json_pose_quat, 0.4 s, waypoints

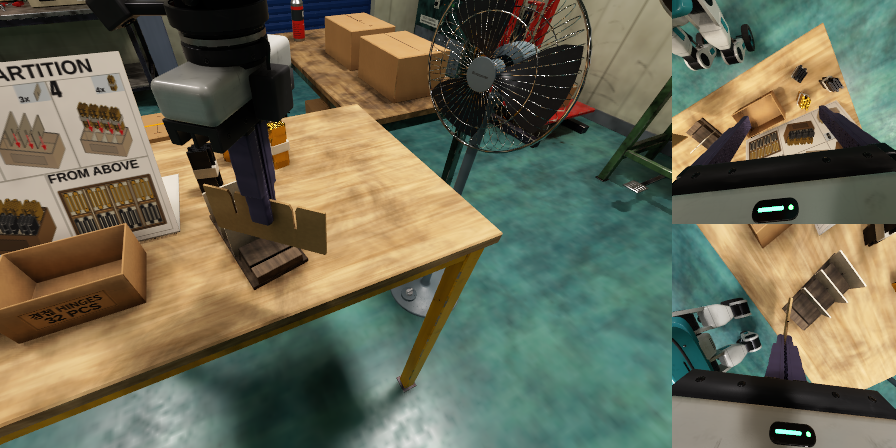R 420 65 172, 0 0 -100, 93 -37 0, 2. L 375 462 257, 0 0 -100, 0 100 0, 128. Base. Head -3 45. Camera 150 -4 414, 71 -4 -71, -5 -100 0
{"right": {"position": [0.420, 0.065, 0.172], "rotation": [0.002, 0.827, 0.562, 0.001], "gripper": 0.002}, "left": {"position": [0.375, 0.462, 0.257], "rotation": [0.001, 0.000, 1.000, 0.000], "gripper": 0.128}, "base": [0.000, 0.000, 0.000], "head": [-0.053, 0.786]}

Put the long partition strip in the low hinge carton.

{"right": {"position": [0.421, 0.066, 0.172], "rotation": [0.001, 0.827, 0.563, 0.001], "gripper": 0.000}, "left": {"position": [0.376, 0.462, 0.256], "rotation": [0.000, 0.000, 1.000, 0.000]}, "base": [0.064, 0.000, 0.000], "head": [-0.050, 0.786]}
